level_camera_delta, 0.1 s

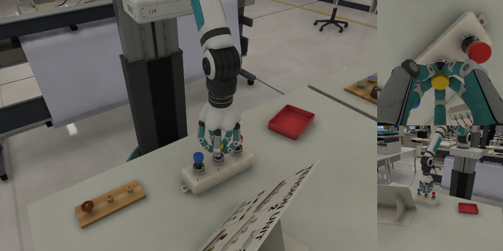R 60 524 574, -1 100 0, 42 0 -91, 22, tips 0 -19 146, 18 -6 146, 12 16 146, -11 15 145, -18 -5 146. Camera 628, -3 61 79, 100 5 0

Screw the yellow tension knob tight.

R500499500500532500485t500510495i488505493m492490493r507490494l513501493
